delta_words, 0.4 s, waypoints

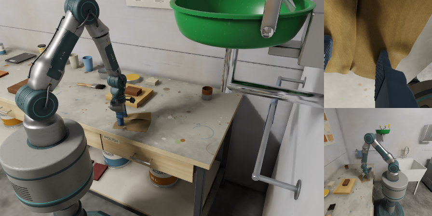R -244 794 1110, -1 99 -10, -8 -10 -99, 67. Camera 1668, -1 53 85, 100 2 0

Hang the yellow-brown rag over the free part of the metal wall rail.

R down 3 tipaway 0 close 8
